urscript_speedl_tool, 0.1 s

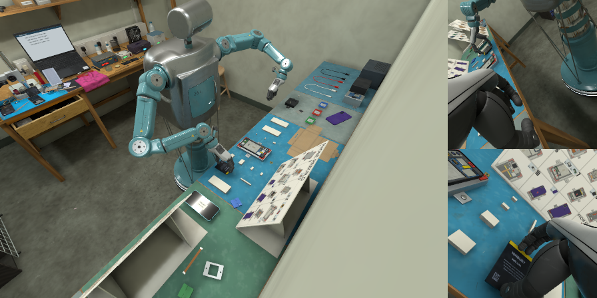R -17 820 642, 1 100 -1, 78 -2 -62, 61, tips 15 8 124, 21 83 125, 4 86 125. L 298 782 1168, 0 100 0, 64 0 77, 14, tips 17 -26 107, 17 -67 108, 7 -43 74. Base. Camera 846, -2 73 68, 100 2 0

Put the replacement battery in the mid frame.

speedl(in_tool([0.002, 0.002, -0.016, 0.00, 0.00, 0.00]), a=5) # right
rq_move(131) # right
set_thumb([0.000, 0.000, 0.000]) # right
set_index([0.000, 0.000, 0.000]) # right
set_middle([0.000, 0.000, 0.000]) # right
speedl(in_tool([0.000, 0.000, 0.000, 0.00, 0.00, 0.00]), a=5) # left
rq_move(217) # left
set_thumb([0.000, 0.000, 0.000]) # left
set_index([0.000, 0.000, 0.000]) # left
set_middle([0.000, 0.000, 0.000]) # left
set_base([0.000, 0.000, 0.00])
